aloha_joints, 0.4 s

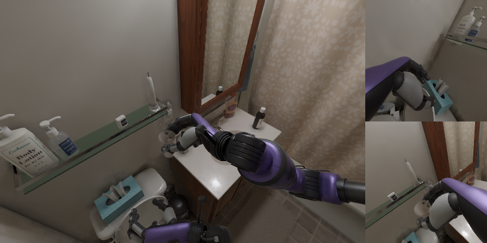R joints 46 -2 -40 105 -13 -96 107, 884 24 471, 61 53 -59, 63 -78 -4, 57, tips 26 36 218, 42 118 219, 10 120 219, -17 75 98, -39 74 89. L joints 25 16 -52 105 -43 -97 143, 817 233 214, 88 -4 -48, -11 -99 -11, 70, tips 27 -34 218, 42 -130 220, 11 -130 219, -17 -70 116, -37 -68 104. Torso joints 605. Camera 510 261 1003, 55 -46 -70, -66 -75 -2
[0.441, 0.283, -0.906, 1.827, -0.753, -1.699, 2.491, 0.42, 0.027, -0.034, 0.218, 0.042, -0.130, 0.220, 0.011, -0.130, 0.219, -0.017, -0.070, 0.116, -0.037, -0.068, 0.104, 0.796, -0.031, -0.697, 1.835, -0.235, -1.669, 1.871, 0.34, 0.026, 0.036, 0.218, 0.042, 0.118, 0.219, 0.010, 0.120, 0.219, -0.017, 0.075, 0.098, -0.039, 0.074, 0.089, 0.605]

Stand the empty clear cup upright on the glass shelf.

[0.441, 0.284, -0.906, 1.826, -0.753, -1.698, 2.492, 0.41, 0.027, -0.034, 0.218, 0.042, -0.130, 0.220, 0.011, -0.130, 0.220, -0.017, -0.070, 0.116, -0.037, -0.069, 0.103, 1.071, -0.033, -0.894, 1.658, -0.069, -1.738, 2.123, 0.25, 0.028, 0.054, 0.215, 0.040, 0.109, 0.218, 0.011, 0.113, 0.217, -0.018, 0.075, 0.098, -0.038, 0.074, 0.089, 0.605]
